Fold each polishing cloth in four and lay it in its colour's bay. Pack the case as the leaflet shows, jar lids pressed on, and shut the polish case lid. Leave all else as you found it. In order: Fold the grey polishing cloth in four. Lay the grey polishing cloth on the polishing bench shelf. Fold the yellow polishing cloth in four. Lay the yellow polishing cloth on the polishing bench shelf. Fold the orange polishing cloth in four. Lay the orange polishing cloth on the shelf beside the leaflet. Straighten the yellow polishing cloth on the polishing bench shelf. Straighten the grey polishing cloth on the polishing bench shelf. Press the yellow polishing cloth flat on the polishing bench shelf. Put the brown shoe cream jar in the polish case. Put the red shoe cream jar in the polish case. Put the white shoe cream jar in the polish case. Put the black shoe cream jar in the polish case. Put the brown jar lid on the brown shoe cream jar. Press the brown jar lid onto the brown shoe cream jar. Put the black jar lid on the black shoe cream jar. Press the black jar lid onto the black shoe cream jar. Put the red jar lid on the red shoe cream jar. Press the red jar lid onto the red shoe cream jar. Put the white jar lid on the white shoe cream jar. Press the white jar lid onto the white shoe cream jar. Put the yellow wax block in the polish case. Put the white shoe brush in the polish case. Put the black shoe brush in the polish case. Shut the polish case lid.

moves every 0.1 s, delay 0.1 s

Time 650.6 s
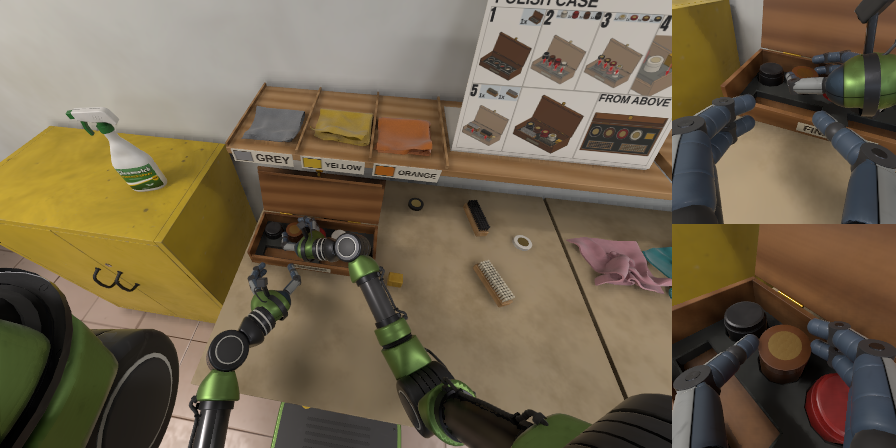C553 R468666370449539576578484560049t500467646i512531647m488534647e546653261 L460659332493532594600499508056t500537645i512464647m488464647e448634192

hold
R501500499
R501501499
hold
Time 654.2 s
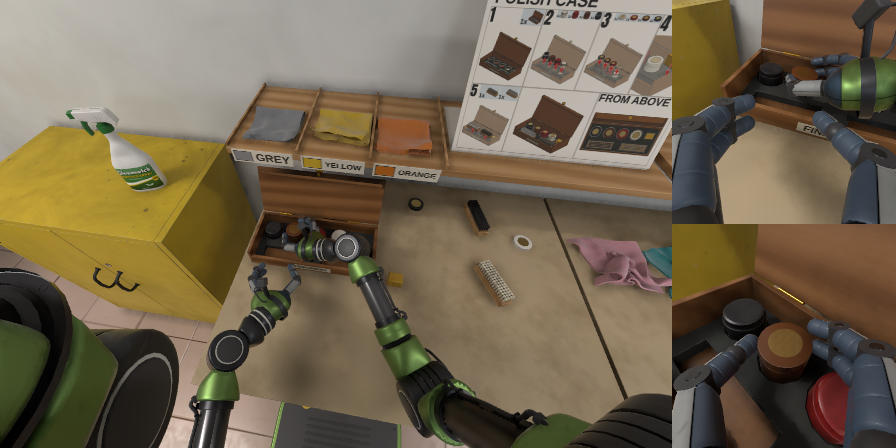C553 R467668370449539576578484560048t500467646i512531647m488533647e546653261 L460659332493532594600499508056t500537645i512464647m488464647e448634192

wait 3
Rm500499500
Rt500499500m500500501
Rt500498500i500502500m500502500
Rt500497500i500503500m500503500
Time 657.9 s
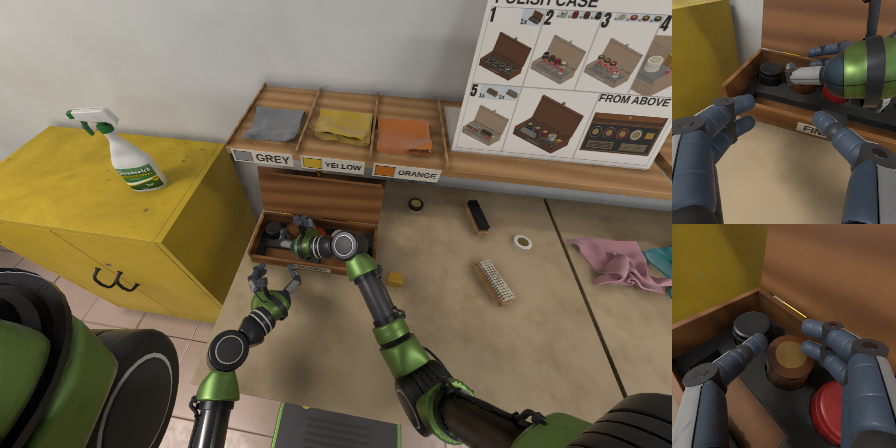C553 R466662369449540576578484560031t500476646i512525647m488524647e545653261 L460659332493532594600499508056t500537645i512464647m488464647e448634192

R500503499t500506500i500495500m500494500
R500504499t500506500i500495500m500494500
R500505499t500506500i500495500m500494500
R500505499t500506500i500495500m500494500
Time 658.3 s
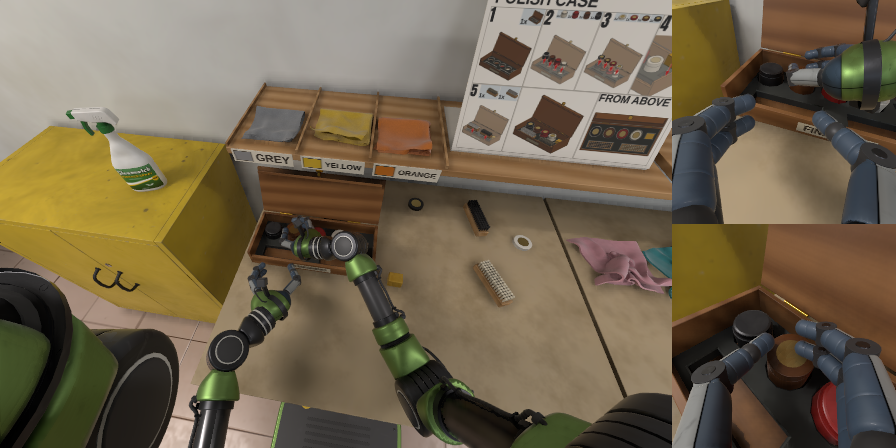C553 R465663369449539576578484560020t500482646i512520647m488518647e545653261 L460659332493532594600499508056t500537645i512464647m488464647e448634192

R500506499500500500500t500506500i500495500m500494500
R500507499t500506500i500495500m500493499
Rt500506500i500495500m500492499
Rt500505500i500495500m500492499
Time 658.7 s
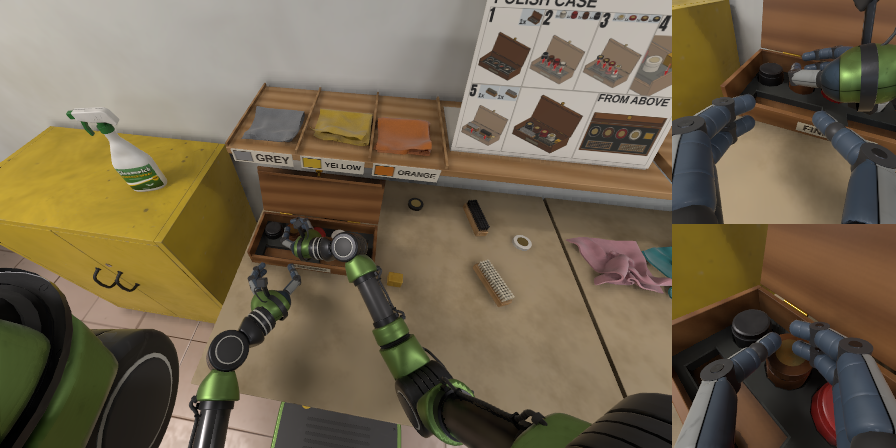C553 R465664370449538577578484560007t500490646i512513647m488515648e545653261 L460659332492532594600499508056t500537645i512464647m488464647e448635192

Ri500495500m500492499
Ri500495500m500491499
Ri500495500m500490498
Rt500504498i500497499m500492497
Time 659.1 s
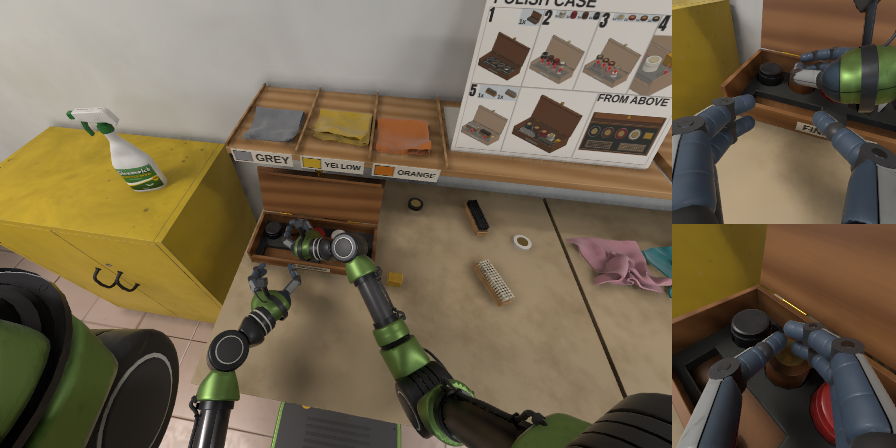C553 R466664370449538577578483560000t500494646i512508647m488514649e545653261 L460659332492532594600500508056t500537645i512464647m488464647e448635192

Rt500509495i500494496m500487494
Rt500514493i500491495m500483493
R498507499t500514492i500489494m500481492
R498506498t500511494m500482493
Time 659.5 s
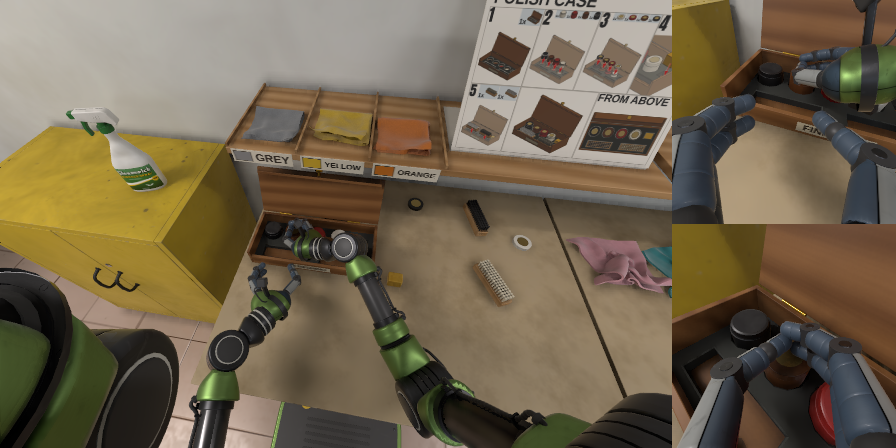C553 R466664370449538577578483560000t500500643i512505646m488512648e545653261 L460659332492532594600500508056t500537645i512464647m488464647e448635192

R498504498
R498501498i500490495
R498497498
R498495499
R499495499
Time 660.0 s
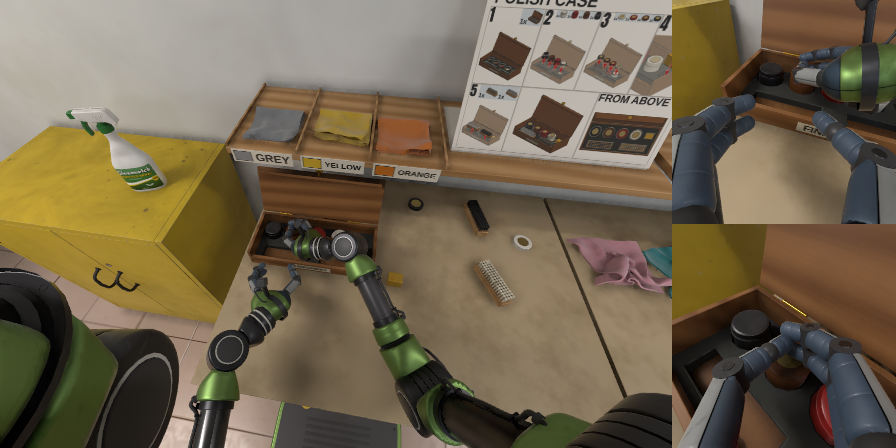C553 R465664370449539577578483560000t500501642i512505645m488507647e545653261 L460659332492532594600499508056t500537645i512464647m488464647e448635192

hold
R501497499i500490496m500490495
hold
hold
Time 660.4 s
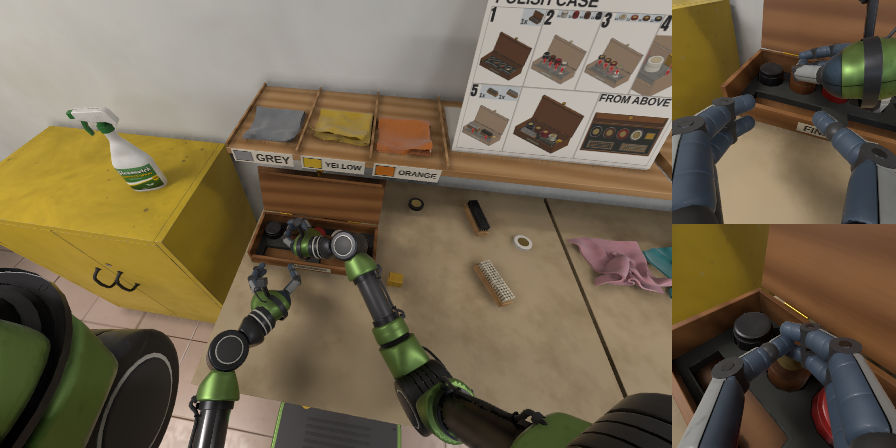C553 R465662370449539576578484560000t500501642i512505645m488505646e545652261 L460659332493532594600499508056t500537645i512464647m488464647e448634192

hold
R501500500t500508495
R502500500t500497499i500500498m500500498
R503500501t500477503i500518501m500518501
R504501501t500468503i500526501m500526501
R505501501t500466503i500528502m500527501
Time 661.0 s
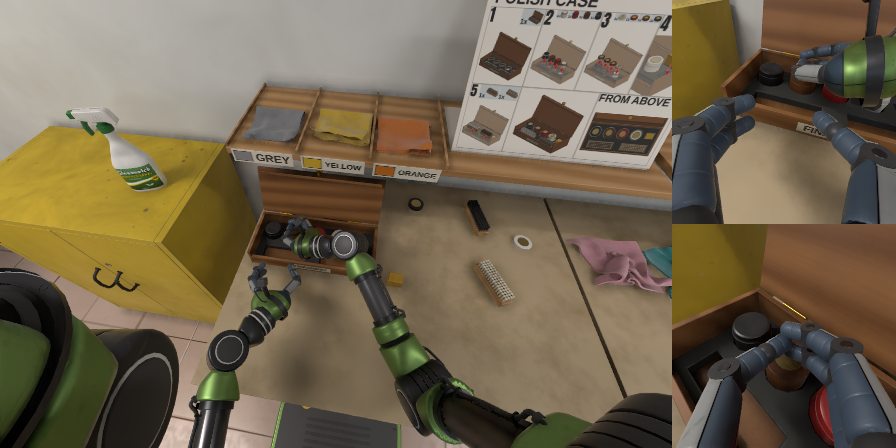C553 R466662370449539576578484560000t500496642i512507645m488508645e545652261 L460659332493532594600499508056t500537645i512464647m488464647e448634192

R505501501t500478501i500520501m500520500
R504501501i500511500
R503501500
R502503500
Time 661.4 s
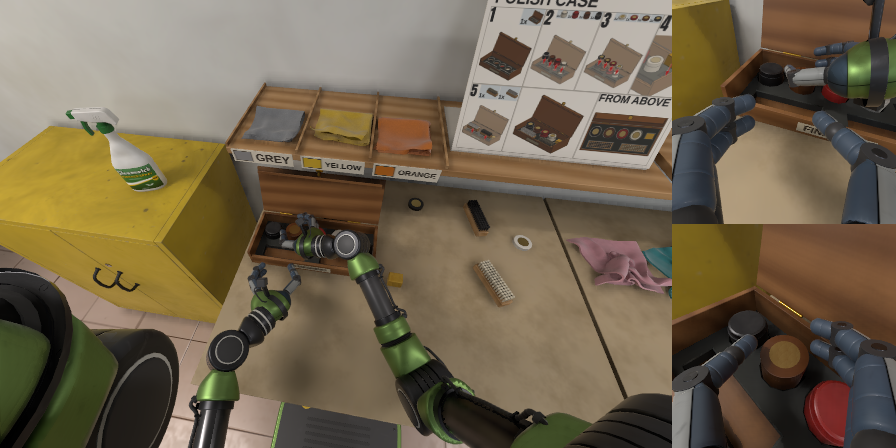C553 R467663370449539576578484560054t500464646i512535647m488535647e545653261 L460659332493532594600499508056t500537645i512464647m488464647e448634192

R501505499
R501507499
R500507499
R501508499
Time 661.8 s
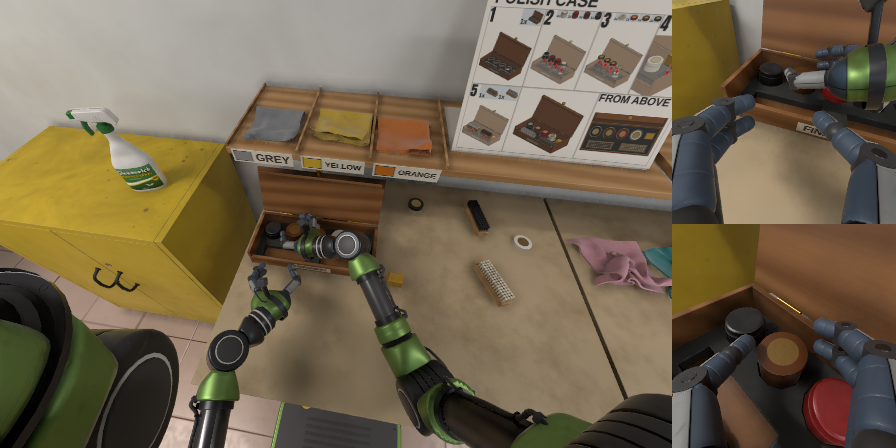C553 R468664371449539577578484560057t500462646i512537647m488537647e545653261 L460659332493532594600499508056t500537645i512464647m488464647e448634192

R501508499
hold
hold
hold
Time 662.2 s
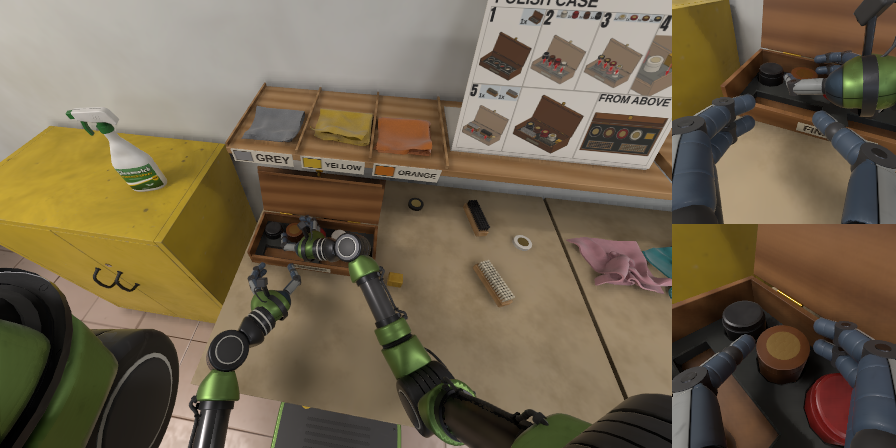C553 R468667371449539576578484560057t500462646i512537647m488537647e546653261 L460659332493532594600499508056t500537645i512464647m488464647e448634192

hold
R500500499t500504500i500496500m500496500
Rt500503500i500498500m500498500
R500501499t500507499i500495500m500495500
R500501499t500501500i500499500m500499500
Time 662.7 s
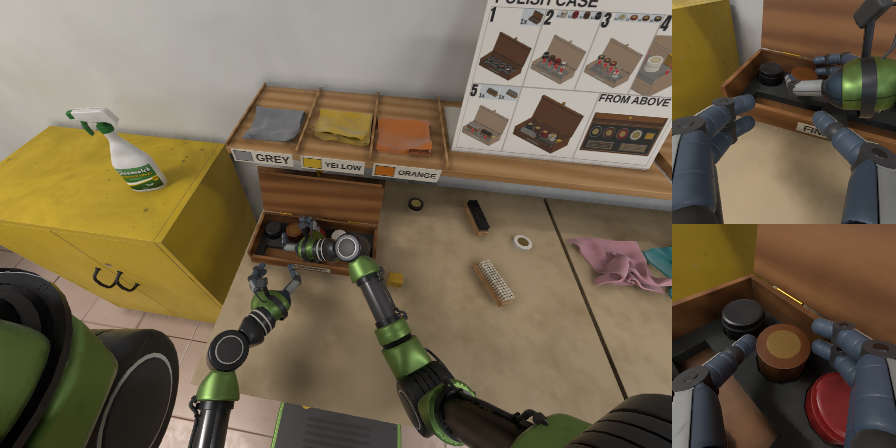C553 R468667371449539576578484560053t500465646i512535647m488535647e546653261 L460659332493532594600499508056t500537645i512464647m488464647e448634192

R500501499t500505499i500496499m500497499
Rt500508499i500494499m500494499
Rt500510498i500493499m500493499
Rt500509498i500493499m500491499
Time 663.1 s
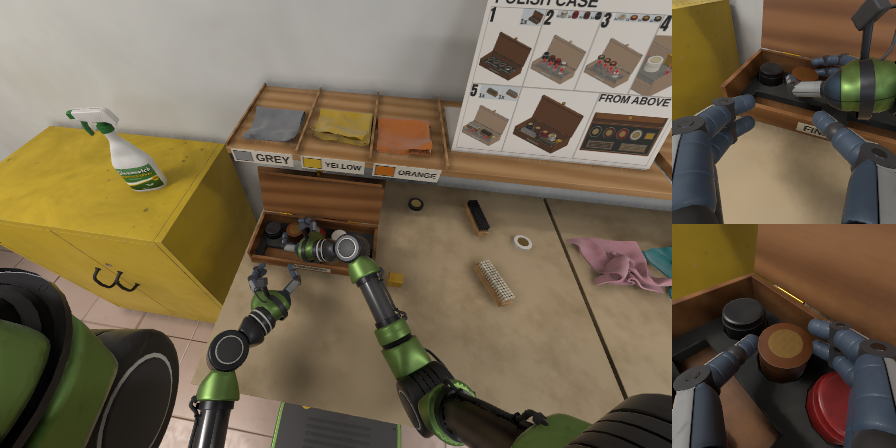C553 R467668370449539576578484560046t500468645i512530646m488533646e546653261 L460659332493532594600499508056t500537645i512464647m488464647e448634192

R500498499t500507499i500497500m500492499
R500497499t500504499i500500501m500494499
Rt500502500i500502501
R500496500t500501500i500503500m500495499
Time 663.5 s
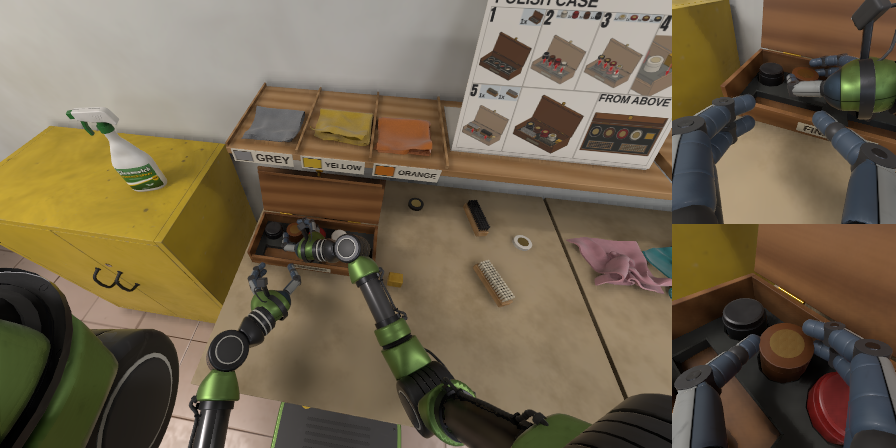C553 R467668370449539576578484560044t500469645i512527646m488534647e546653261 L460659332493532594600499508056t500537645i512464647m488464647e448634192

R501496499t500501500m500496500
Rt500501500i500502500
R501498499t500501500i500502500
hold
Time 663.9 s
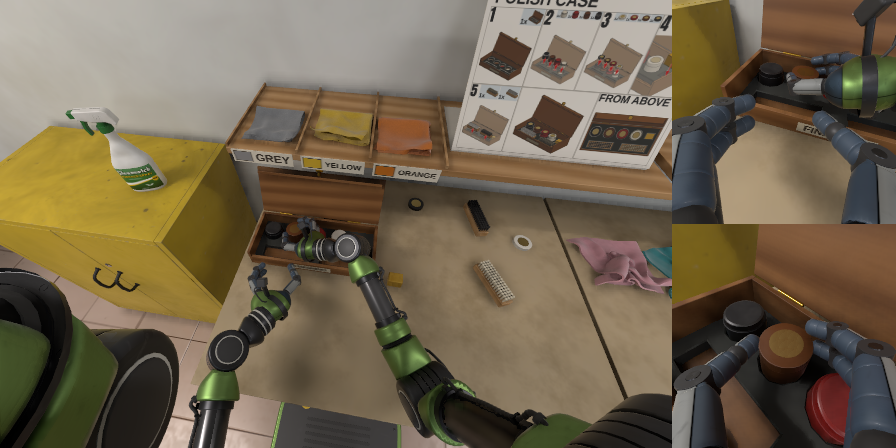C553 R467667370449539576578484560046t500468645i512529646m488534647e546653261 L460659332493532594600499508056t500537645i512464647m488464647e448634192

Rm500497499
Rt500501500
hold
hold
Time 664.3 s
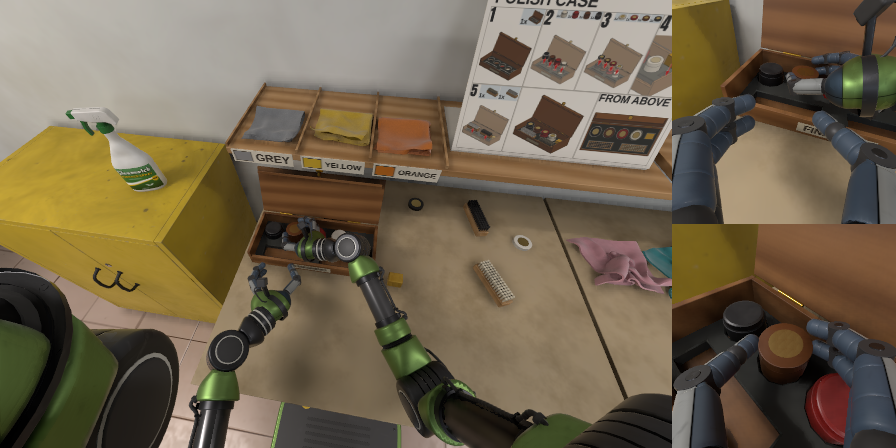C553 R468667370449539576578484560047t500467646i512530646m488533646e546653261 L460659332493532594600499508056t500537645i512464647m488464647e448634192

R500500499i500501500m500498500
R500501499
R500502499
R500503499
Rm500497500
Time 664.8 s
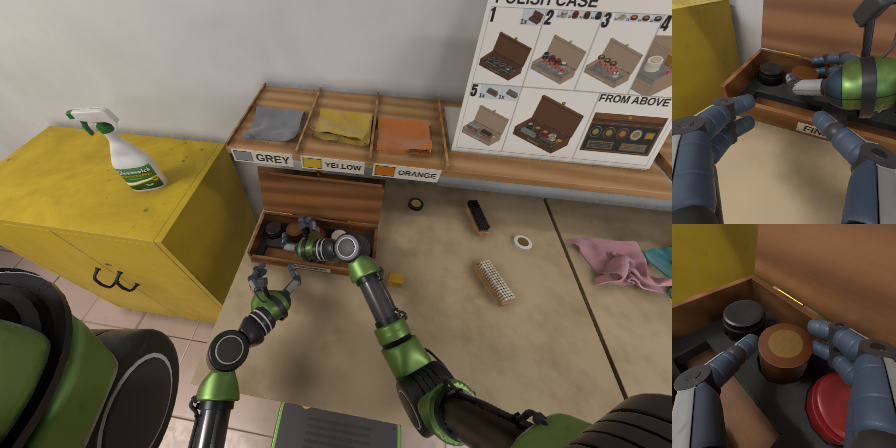C553 R467667370449539576578484560048t500467646i512531646m488534647e546653261 L460659332493532594600499508056t500537645i512464647m488464647e448634192

R501501499t500502500
Ri500499501
hold
hold
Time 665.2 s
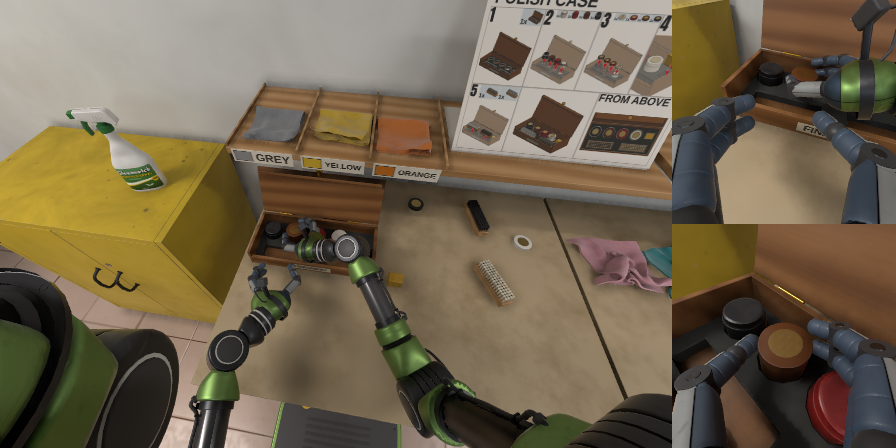C553 R467668370449539576578484560048t500467646i512531646m488533647e546653261 L460659332493532594600499508056t500537645i512464647m488464647e448634192

Rt500501500i500500499m500499500
Rt500500499i500501499m500501500
Rt500498500i500503499m500502500
Rt500497500i500504500m500503500
Rt500496500i500505500m500504500
Rt500496500i500504500m500503500
Ri500503500
hold
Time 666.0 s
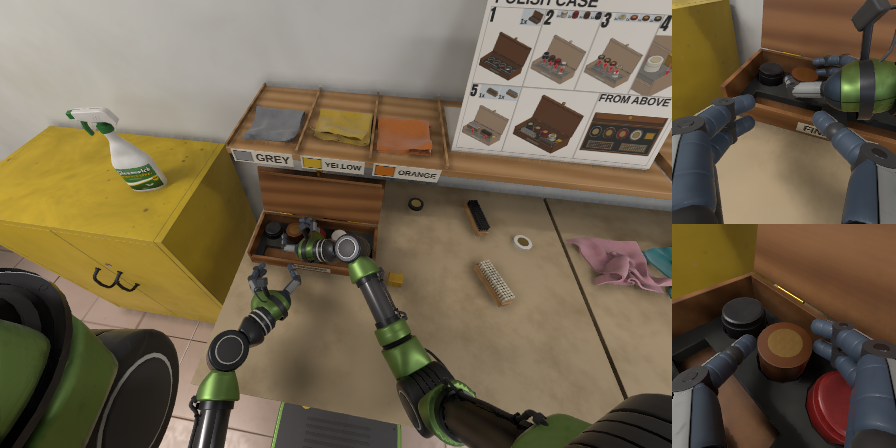C553 R468668370449539576578484560056t500463646i512535646m488537647e546653261 L460659332493532594600499508056t500537645i512464647m488464647e448634192

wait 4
R500493499
R500487499
R500482500
R502481499
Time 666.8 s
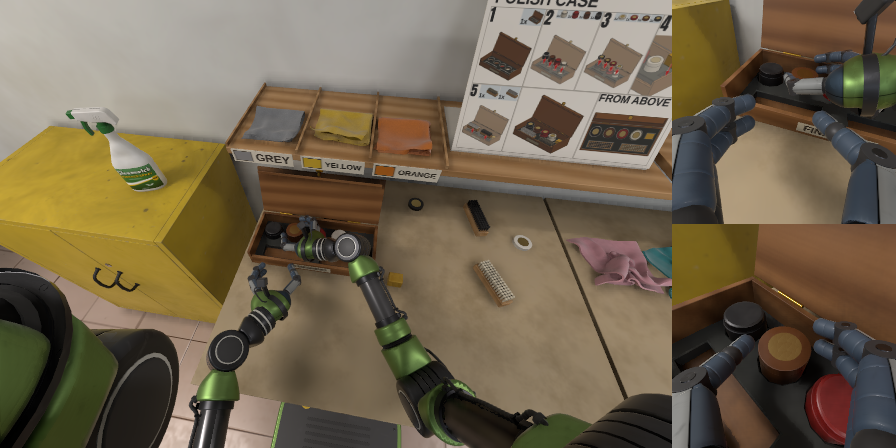C553 R467666370449539577578484560058t500462646i512536646m488537647e546653261 L460659332493532594600499508056t500537645i512464647m488464647e448634192

R509484496500501500500
R518488492500502500500
R530490486500504500500
R540490483500505500500
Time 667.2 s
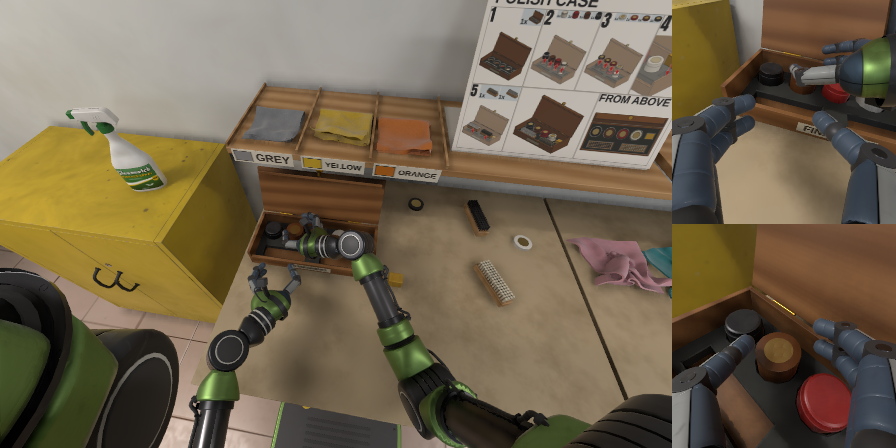C553 R471661369450539577579484559058t500462646i512536646m488537647e546653260 L460659332493532594600499508056t500537645i512464647m488464647e448634192

R546490482500506500500
R549491482500506500500
R551493484501506500500
R552495486501507500500
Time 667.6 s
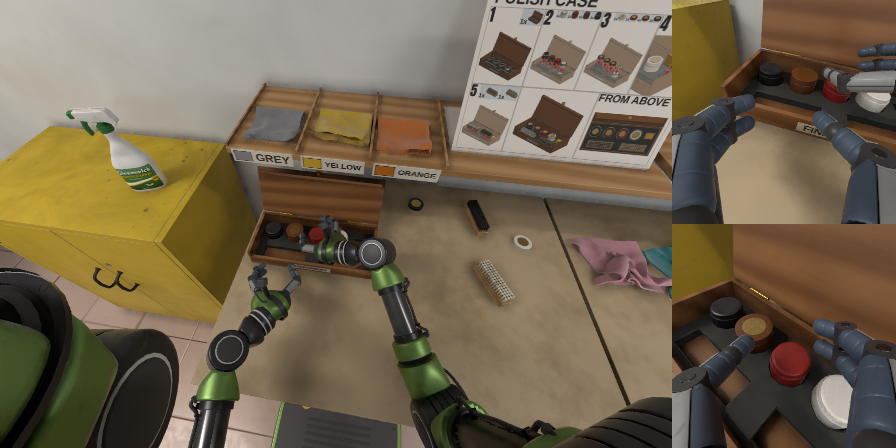C553 R485658364455539580582484554058t500462646i512536646m488537647e551655251 L460659332493532594600499508056t500537645i512464647m488464647e448634192

R552496487500507500500
R551497487500507500500
R551498488500507500500
R552499489500507500500
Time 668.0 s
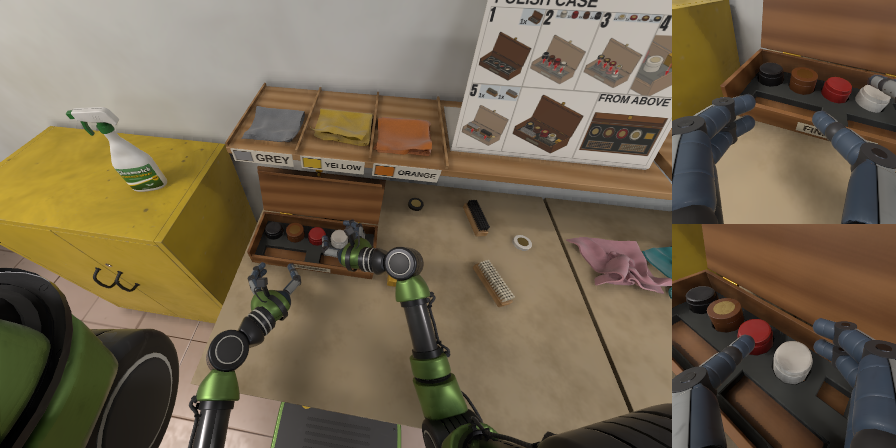C553 R500657360460539583586484549058t500462646i512536646m488537647e555656242 L460659332493532594600499508056t500537645i512464647m488464647e448635192

R552500491500507500500
R551499494500507500500
R551500497500507500500
R551501500500507500500
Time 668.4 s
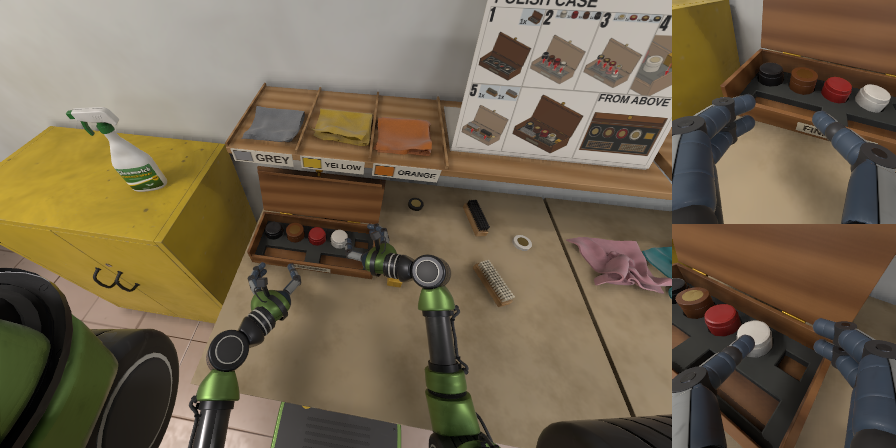C553 R519657358467539586590484542058t500462646i512536646m488537647e556656235 L460659332493532594600499508056t500537645i512464647m488464647e448635192

R551503502500507500500
R551504504500507500500
R552505507500508500500
R551505509500508499500
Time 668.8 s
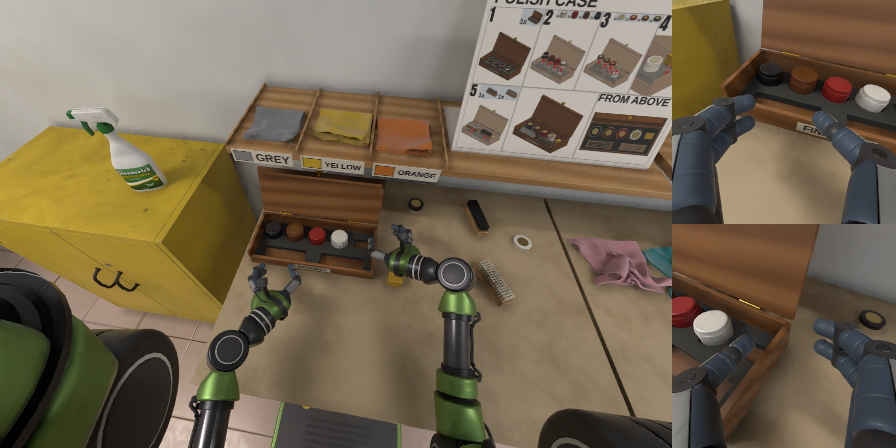C553 R534658358472539588592485536058t500462646i512536646m488537647e556656233 L460659332493532594600499508056t500537645i512464647m488464647e448635192

R549506513500507499500
R545506518500506499500
R540507526500506500500
R535508533500506500500
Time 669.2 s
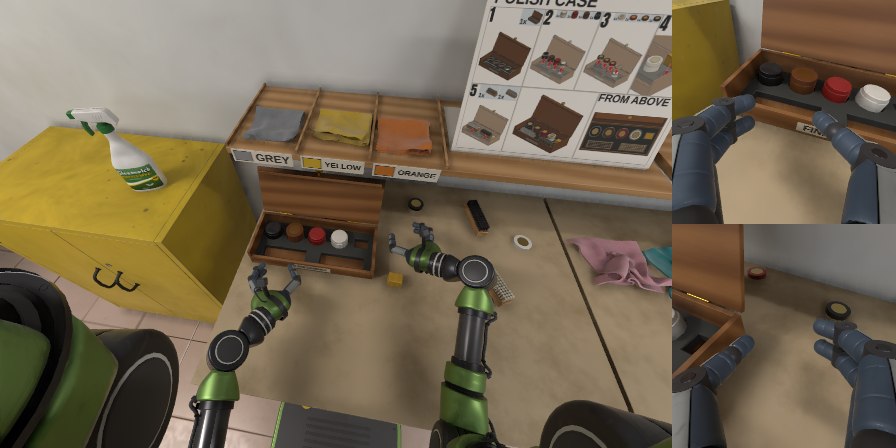C553 R552660363480539590595484528058t500462646i512536646m488537647e556656237 L460659332493532594600499508056t500537645i512464647m488464647e448635192

R531511538500506500500
R527513542500505500500
R524514544500505500500
R522515545500504500500
